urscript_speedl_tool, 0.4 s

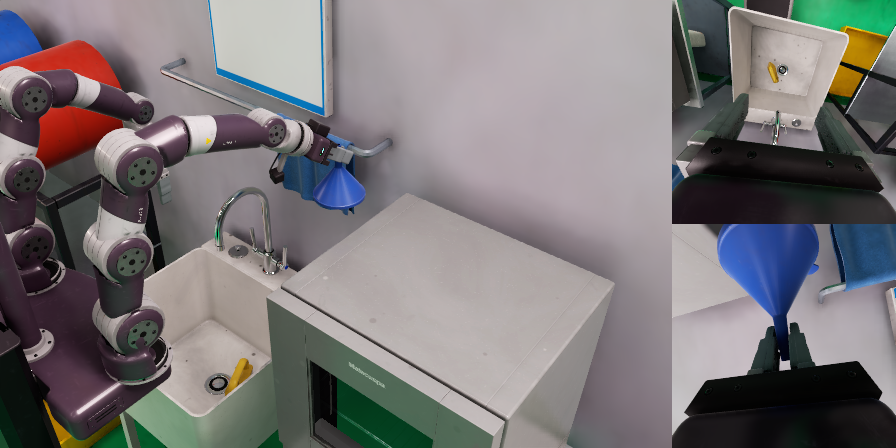R 6 742 1263, 64 56 52, -64 1 77, 18. L -462 938 1426, 0 100 0, -76 0 65, 94. Camera 2308, 0 59 81, 100 1 0

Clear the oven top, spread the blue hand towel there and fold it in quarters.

speedl(in_tool([0.088, 0.222, 0.039, -0.37, 0.01, -0.24]), a=5) # right
rq_move(255) # right
speedl(in_tool([0.000, 0.001, 0.000, 0.00, 0.00, 0.00]), a=5) # left
rq_move(0) # left
